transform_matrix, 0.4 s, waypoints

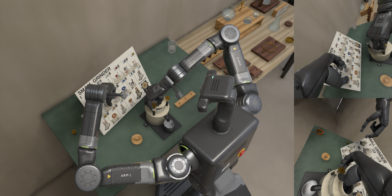R 362 47 1000, 0 0 -100, 44 90 0, 15, tips 14 31 124, 24 61 125, 6 62 125, -10 43 56, -22 42 51. L 469 223 1092, 0 0 -100, -70 71 0, 26, tips 16 -27 124, 24 -67 126, 6 -68 125, -10 -40 66, -22 -39 60. Base. Camera -160 529 2078, 44 -37 -82, -65 -76 -1
right matrix: -0.897 0.443 0.000 0.362 0.443 0.897 0.003 0.047 0.001 0.003 -1.000 1.000; gripper: 0.015; thumb: 0.014 0.031 0.124; index: 0.024 0.061 0.125; middle: 0.006 0.062 0.125; ring: -0.010 0.043 0.056; little: -0.022 0.042 0.051
left matrix: -0.712 -0.702 -0.003 0.469 -0.702 0.712 -0.003 0.223 0.004 0.000 -1.000 1.092; gripper: 0.026; thumb: 0.016 -0.027 0.124; index: 0.024 -0.067 0.126; middle: 0.006 -0.068 0.125; ring: -0.010 -0.040 0.066; little: -0.022 -0.039 0.060
base: 0.000 0.000 0.000

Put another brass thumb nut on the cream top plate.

right matrix: -0.897 0.443 0.000 0.362 0.443 0.897 0.003 0.047 0.001 0.002 -1.000 0.986; gripper: 0.002; thumb: 0.016 0.047 0.119; index: 0.022 0.051 0.121; middle: 0.006 0.056 0.122; little: -0.021 0.041 0.051
left matrix: -0.712 -0.702 -0.003 0.469 -0.702 0.712 -0.001 0.222 0.003 0.001 -1.000 1.092; gripper: 0.025; thumb: 0.015 -0.026 0.124; middle: 0.006 -0.068 0.126; ring: -0.010 -0.041 0.065; little: -0.021 -0.039 0.060
